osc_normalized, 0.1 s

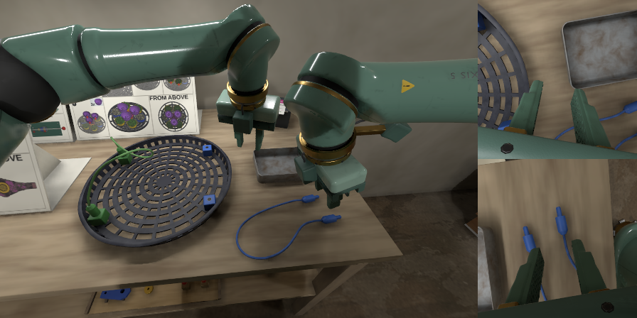R 473 -140 104, 10 -32 -94, -96 -29 0, 33. L 588 13 127, 22 -5 -97, -22 -98 0, 33. Base. Head 5 42. Camera 242 7 387, 74 6 -67, 9 -100 0

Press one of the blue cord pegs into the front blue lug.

[-0.011, 0.003, -0.053, -0.088, -0.028, 0.000, 0.41, 0.026, 0.010, -0.017, -0.009, -0.020, -0.040, 0.40, 0.000, 0.000, 0.000, 0.000, 0.000]
